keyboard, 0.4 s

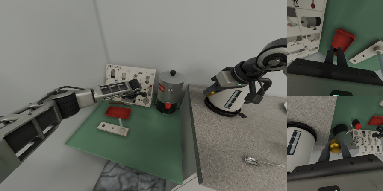R 292 256 331, -14 88 45, -98 -6 -18, 32. L -117 462 469, -33 89 32, -11 30 -95, 13. Base. Head 5 40. Camera 579, 0 64 77, 100 0 0

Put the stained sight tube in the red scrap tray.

R> x32 L> a13 f46 s1 k1 e1 j4 x13
